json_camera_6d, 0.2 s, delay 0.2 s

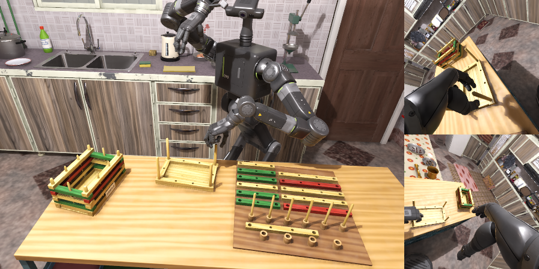R -40 -355 1118, -1 84 54, -78 33 -54, 96, tips 15 -12 123, 21 106 124, 4 106 125, -13 107 122, -28 104 102. L 62 43 1175, -5 86 51, 100 5 0, 29, tips 15 -24 125, 24 -69 126, 7 -69 126, -10 -41 65, -22 -39 60. Base. Camera 806, 2 -84 -54
{"right": {"position": [-0.040, -0.355, 1.118], "rotation": [0.630, 0.426, -0.649, -0.776, 0.330, -0.537], "gripper": 0.096, "thumb": [0.015, -0.012, 0.123], "index": [0.021, 0.106, 0.124], "middle": [0.004, 0.106, 0.125], "ring": [-0.013, 0.107, 0.122], "little": [-0.028, 0.104, 0.102]}, "left": {"position": [0.062, 0.043, 1.175], "rotation": [0.025, -0.510, 0.860, 0.999, 0.052, 0.002], "gripper": 0.029, "thumb": [0.015, -0.024, 0.125], "index": [0.024, -0.069, 0.126], "middle": [0.007, -0.069, 0.126], "ring": [-0.010, -0.041, 0.065], "little": [-0.022, -0.039, 0.060]}, "base": [0.000, 0.000, 0.000]}

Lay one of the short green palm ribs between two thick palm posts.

{"right": {"position": [-0.040, -0.355, 1.118], "rotation": [0.630, 0.426, -0.649, -0.776, 0.330, -0.537], "gripper": 0.096, "thumb": [0.015, -0.012, 0.123], "index": [0.021, 0.106, 0.124], "middle": [0.004, 0.106, 0.125], "ring": [-0.013, 0.107, 0.122], "little": [-0.028, 0.104, 0.102]}, "left": {"position": [0.087, 0.052, 1.136], "rotation": [-0.219, -0.512, 0.831, 0.975, -0.084, 0.205], "gripper": 0.030, "thumb": [0.015, -0.024, 0.125], "index": [0.024, -0.069, 0.126], "middle": [0.006, -0.069, 0.126], "ring": [-0.010, -0.040, 0.065], "little": [-0.021, -0.039, 0.060]}, "base": [0.000, 0.000, 0.000]}
